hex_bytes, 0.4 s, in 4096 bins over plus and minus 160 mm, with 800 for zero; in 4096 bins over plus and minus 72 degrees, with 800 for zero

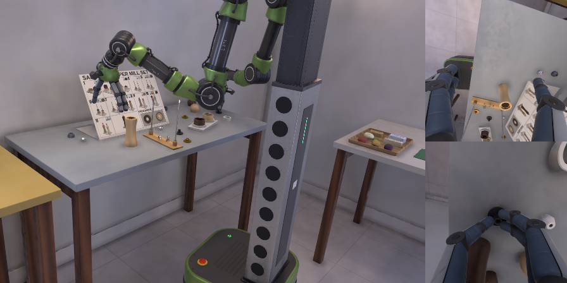R 94 580 2147, -1 100 -4, -37 -4 -93, 8, tips 0 -12 145, 12 12 146, -12 13 146. L -353 376 1326, 0 100 0, -85 0 52, 126, tips 0 75 145, 12 -74 147, -12 -74 147. Base. Camera 605, 3 35 94, 100 -9 0

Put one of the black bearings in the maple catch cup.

800800800800800800FFF8008397E68007CE7EB8007D87EF800800800800800800000800800800800800800800800800800800800
